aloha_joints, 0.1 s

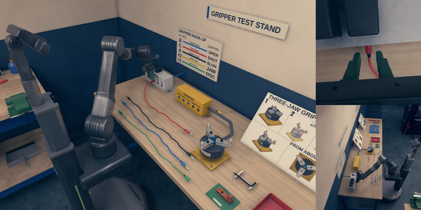R joints -39 46 63 -9 61 42, 619 328 941, 21 0 -98, 0 -100 0, 29. Torso joints 405. Base. Camera -210 -913 1764, 47 66 -59, 81 -59 -2
[-0.675, 0.809, 1.102, -0.149, 1.066, 0.736, 0.26, 0.405, 0.000, 0.000, 0.000]

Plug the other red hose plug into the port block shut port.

[-0.673, 0.787, 1.133, -0.154, 1.062, 0.764, 0.30, 0.405, 0.000, 0.000, 0.000]
